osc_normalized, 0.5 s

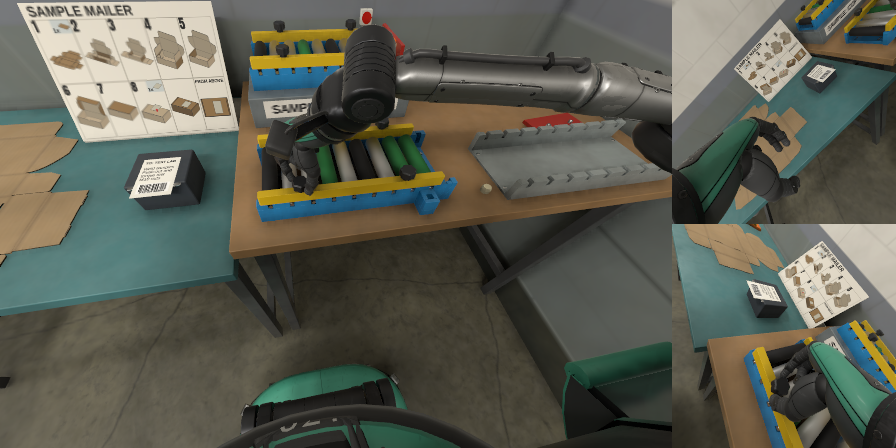R 460 -12 943, 0 0 -100, 76 64 0, 18, tips 16 24 125, 15 68 126, 7 45 70, -10 42 62, -22 41 56. L 274 559 1063, 1 0 -100, -98 19 -1, 46, tips 15 -16 124, 24 -78 126, 7 -77 125, -10 -40 66, -22 -39 59. Base. Head -10 45. Camera 152 -14 1243, 57 -12 -81, -17 -98 3

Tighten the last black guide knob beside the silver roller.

[0.000, 0.000, 0.000, 0.000, 0.000, 0.000, 0.89, -0.109, 0.065, -0.001, 0.112, -0.066, -0.001, 0.000, 0.000, 0.000, 0.000, 0.000, 0.000, 0.000, 0.000, 0.000, 0.000, 0.000, 0.000, 0.000, 0.000, 0.000, 0.05, 0.000, 0.000, 0.000, 0.000, 0.000, 0.000, 0.000, 0.000, 0.000, 0.000, 0.000, 0.000, 0.000, 0.000, 0.000, 0.000, 0.000, 0.000, 0.000, 0.000]
